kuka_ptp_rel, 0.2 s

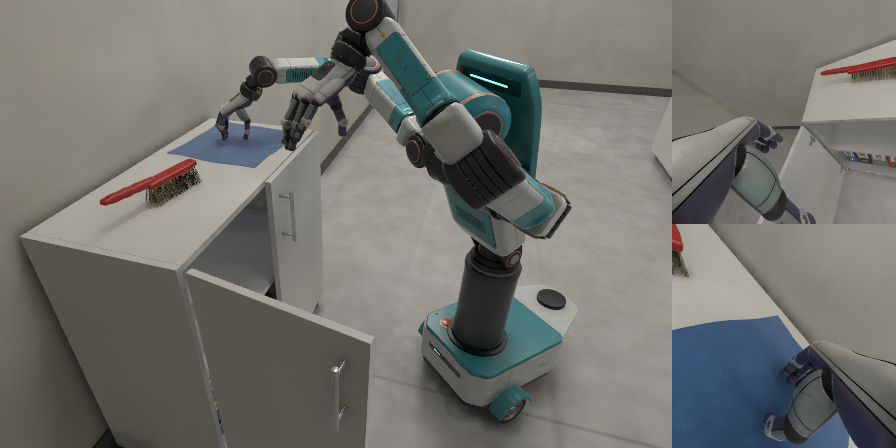R joints 23 114 1 83 99 -59 25, 580 -606 825, 0 0 -100, 89 -46 0, 50, tips 15 15 122, 21 80 123, 4 79 123, -12 80 120, -28 82 106. L joints 146 17 -66 81 82 -112 61, 584 13 1041, 0 0 -100, -100 0 0, 93, tips 15 10 122, 21 -103 119, 4 -105 123, -13 -106 119, -28 -102 98. Torso joints 58. Camera 910 729 1350, -39 -75 -54, -89 46 0

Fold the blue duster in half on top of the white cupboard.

R: PTP_REL {A1 0.21, A2 -0.65, A3 -0.70, A4 0.66, A5 -0.87, A6 0.64, A7 0.57}
R: GRIP(47.9)
R: SET_thumb({thumb_x 0.1, thumb_y -1.6, thumb_z 0.4})
R: SET_index({index_x 0.0, index_y 0.9, index_z -0.5})
R: SET_little({little_x 0.0, little_y 1.2, little_z -0.4})
